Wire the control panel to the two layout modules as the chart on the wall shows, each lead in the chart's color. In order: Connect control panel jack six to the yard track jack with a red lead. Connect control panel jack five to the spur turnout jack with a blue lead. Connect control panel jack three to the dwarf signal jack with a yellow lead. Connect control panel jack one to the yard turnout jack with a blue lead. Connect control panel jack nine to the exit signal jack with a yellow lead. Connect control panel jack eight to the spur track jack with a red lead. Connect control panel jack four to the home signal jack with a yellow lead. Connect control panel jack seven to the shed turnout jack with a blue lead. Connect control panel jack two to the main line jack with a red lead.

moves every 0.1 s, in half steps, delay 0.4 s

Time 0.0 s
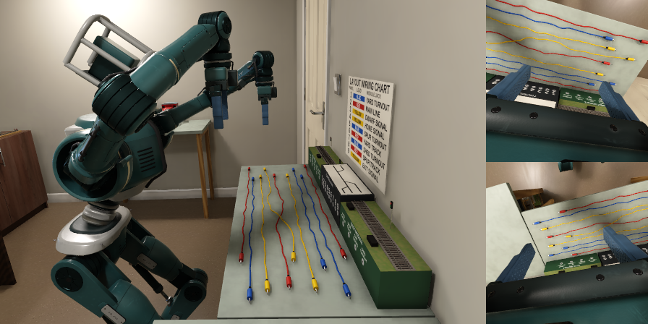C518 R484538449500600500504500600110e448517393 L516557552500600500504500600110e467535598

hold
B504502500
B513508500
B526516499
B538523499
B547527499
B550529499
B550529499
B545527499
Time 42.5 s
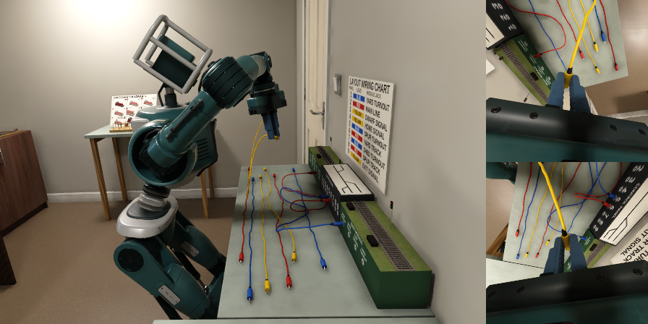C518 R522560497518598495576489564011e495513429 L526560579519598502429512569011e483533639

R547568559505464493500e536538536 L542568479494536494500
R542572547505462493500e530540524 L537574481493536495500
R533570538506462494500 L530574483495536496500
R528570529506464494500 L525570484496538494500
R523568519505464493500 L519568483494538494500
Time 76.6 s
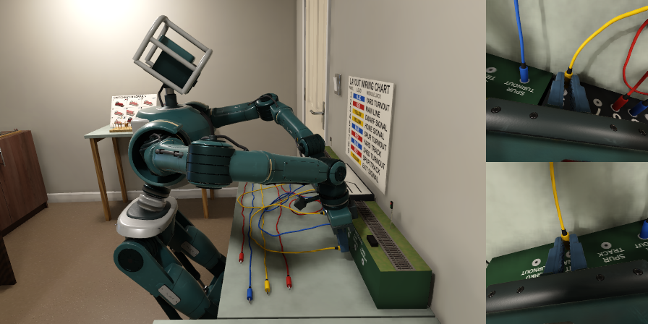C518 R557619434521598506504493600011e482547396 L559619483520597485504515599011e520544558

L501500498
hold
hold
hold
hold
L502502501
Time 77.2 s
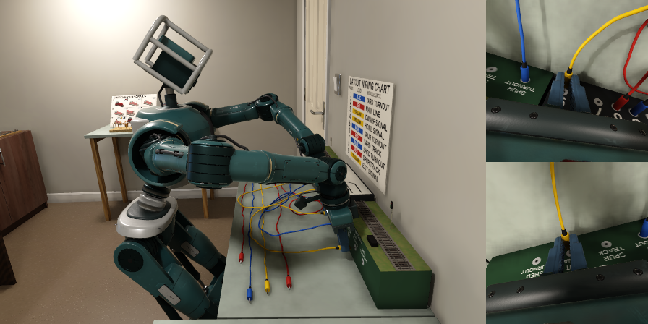C518 R557619434521598506504493600011e482547396 L559619482520597485504515599011e520544557

R503500499 L504502501
R506500500 L506500502
R508500503 L506498500
R510500502 L506500500
R508502501
R506502502
hold
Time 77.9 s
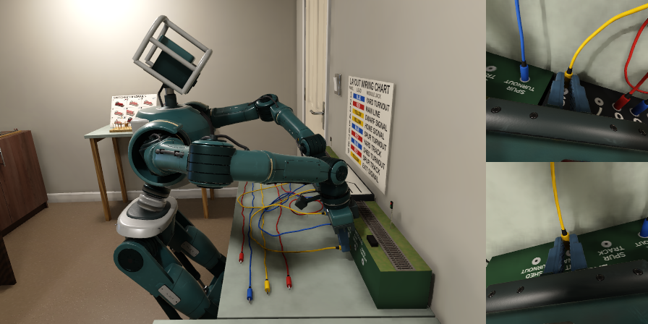C518 R558619434521598505504494600011e483547397 L560619482520597485504515599011e520545557

L503500499
L504500499
R506502502 L507502498
R510502502 L511504498
R513502500 L513504498
R515502501 L513506498
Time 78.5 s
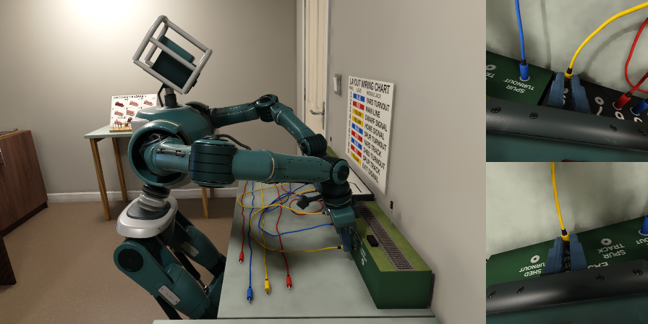C518 R559619434521598505505494600011e483547397 L560619482520597485504515599011e520545557

R517502500 L516506497
R519504501 L520506499
R521504501 L522504499
R517504500 L522504497
hold
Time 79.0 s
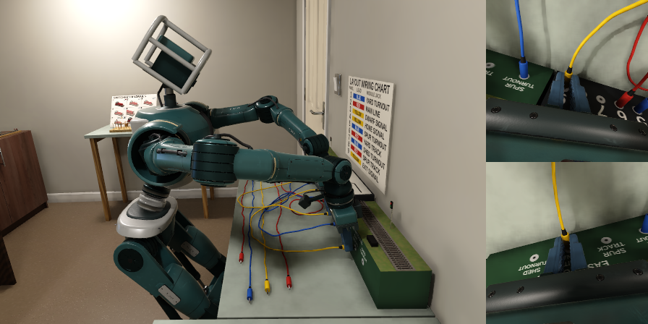C518 R560619434520598505504494600011e485547398 L561619482519597485504514599011e520547556

hold
hold
R510502502 L513504500
R506502502 L504502499499500496500
R502500501 L502502501501500503500
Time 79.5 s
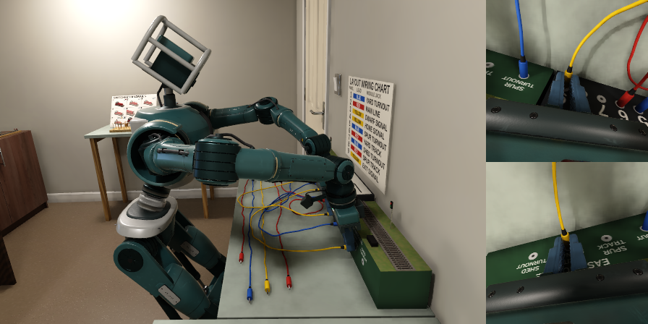C518 R561619434520598505504494600011e485547399 L562619482518597485504514599011e520548555

L500500500500502511500
R502500501 L500500500500504517500
R500500500 L500498500500502517500
hold
hold
hold
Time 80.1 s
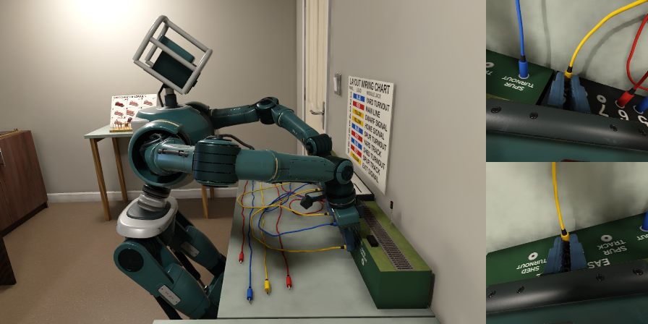C518 R561619434520598505504494600011e485547398 L562619482513598485504515599011e520549555

L500502500499502502515
L500502500499502502509
hold
hold
hold
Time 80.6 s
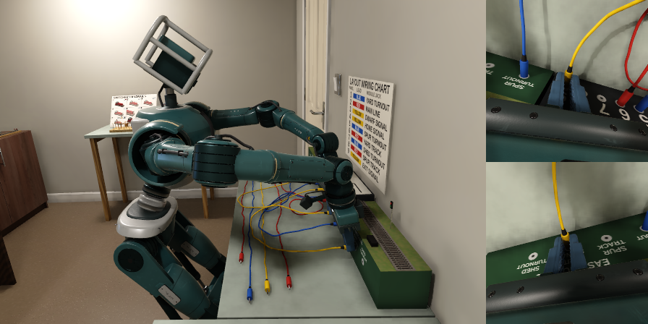C518 R561619434521598506504493600011e484547398 L562619482507599485504515599011e520550554

hold
hold
hold
L500502500500498494500
L501508498500496483500
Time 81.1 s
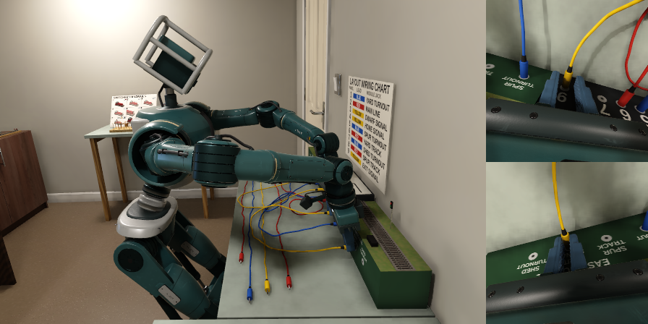C518 R561619434521598506504493600011e484547398 L562619482507599485504515599019e520550554

L501508498501498481500e498476506
L501504498500500489503
hold
L500500500500500500495
L500500500499500502477
